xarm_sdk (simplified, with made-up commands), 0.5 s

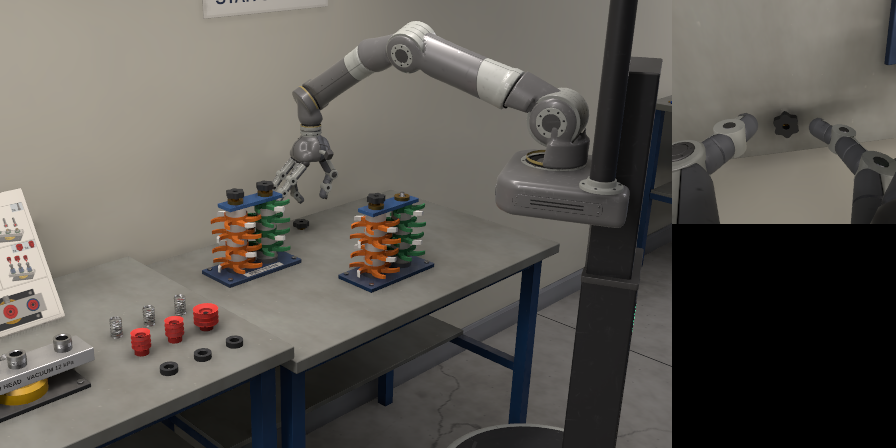R 745 -185 122, -1 0 -100, 61 79 0, 53, tips 0 -39 176, 30 125 157, 0 37 178, -30 124 157. Base. Camera -155 1955 903, 34 -87 -35, -93 -36 1
arm.set_servo_cartesian([745.1, -185.4, 122.5, -179.7, -0.7, 142.5])
arm.set_gripper_position(296)
arm.move_thumb(0.0, -39.4, 175.7)
arm.move_index(30.3, 124.6, 156.6)
arm.move_middle(0.0, 36.8, 177.9)
arm.move_ring(-30.3, 124.3, 157.1)
base.move(0.0, 0.0, 0.0)

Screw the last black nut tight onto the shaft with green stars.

arm.set_servo_cartesian([791.8, -210.0, 73.1, -180.4, -0.1, 152.5])
arm.set_gripper_position(295)
arm.move_thumb(0.0, -38.4, 176.0)
arm.move_index(30.3, 124.7, 156.5)
arm.move_middle(0.0, 36.4, 177.8)
arm.move_ring(-30.3, 123.9, 157.0)
base.move(-0.1, 0.0, 0.0)
